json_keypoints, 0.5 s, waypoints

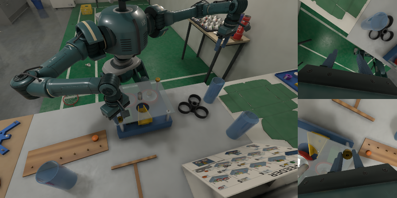R 394 -296 172, 1 0 -100, 20 -98 0, 29. L 417 412 292, 0 0 -100, -7 -100 0, 60. Base. Camera 730 -407 693, -50 42 -76, 64 77 1
{"right": {"points": [392.5, -295.3, 292.1, 389.2, -271.4, 172.0, 399.0, -319.7, 172.2]}, "left": {"points": [416.7, 411.9, 412.1, 413.8, 372.0, 292.2, 419.5, 451.5, 292.0]}, "base": [0.0, 0.0, 0.000]}

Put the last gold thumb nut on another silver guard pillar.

{"right": {"points": [392.0, -294.5, 288.2, 408.8, -280.1, 168.3, 375.8, -308.3, 168.2]}, "left": {"points": [416.9, 411.4, 411.2, 414.5, 371.6, 291.2, 419.4, 451.2, 291.2]}, "base": [0.0, -0.2, 0.000]}
